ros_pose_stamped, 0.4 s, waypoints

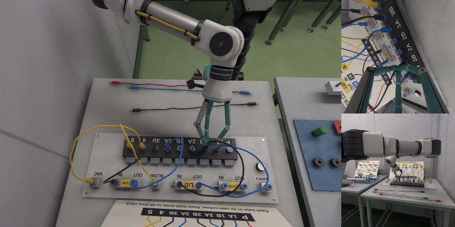R 598 -269 95, 65 -13 -75, -32 85 -41, 0, tips 0 -5 199, 2 2 199, -5 4 199. Base. Camera 762 -381 654, -43 0 -90, 3 100 -1
pose: {position: {x: 0.5978, y: -0.2689, z: 0.0947}, orientation: {x: -0.225, y: 0.909, z: -0.148, w: 0.318}}
gripper: {position: 0.0000}
thumb: {thumb_x: 0.0000, thumb_y: -0.0053, thumb_z: 0.1993}
index: {index_x: 0.0018, index_y: 0.0023, index_z: 0.1989}
middle: {middle_x: -0.0051, middle_y: 0.0039, middle_z: 0.1995}
base: {forward: 0.0000, left: 0.0000, turn_left: 0.000}

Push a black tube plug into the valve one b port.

pose: {position: {x: 0.5973, y: -0.2695, z: 0.0840}, orientation: {x: -0.225, y: 0.911, z: -0.147, w: 0.314}}
gripper: {position: 0.0288}
thumb: {thumb_x: 0.0000, thumb_y: 0.0151, thumb_z: 0.1909}
index: {index_x: -0.0204, index_y: -0.0120, index_z: 0.1866}
middle: {middle_x: 0.0198, middle_y: -0.0110, middle_z: 0.1866}
